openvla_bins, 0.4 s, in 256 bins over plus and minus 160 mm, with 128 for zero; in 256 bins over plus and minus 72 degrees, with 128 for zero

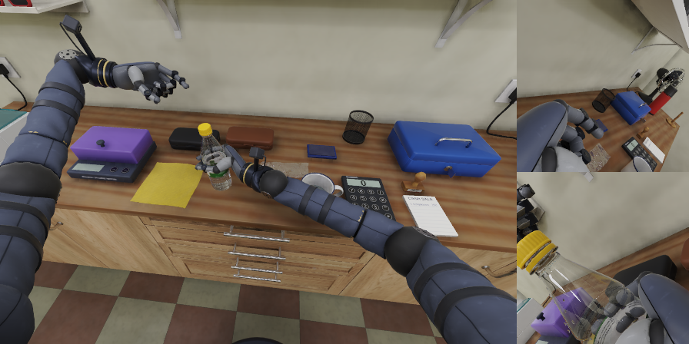R -163 -32 621, -99 14 7, -7 -78 63, 10, tips 17 23 122, 20 53 121, 4 43 123, -12 50 119, -28 60 109. L -210 -193 528, 77 61 -17, -59 59 -56, 47, tips 15 -4 125, 15 -89 125, 6 -43 74, -10 -40 66, -21 -39 60. Camera 1367, 0 -69 -72

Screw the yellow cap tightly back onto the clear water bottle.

128 128 128 128 128 128 1 128 128 128 128 128 128 128 128 128 128 128 128 128 128 128 114 117 126 128 124 124 125 128 128 128 128 128 128 128 128 128 128 128 128 128 128 128
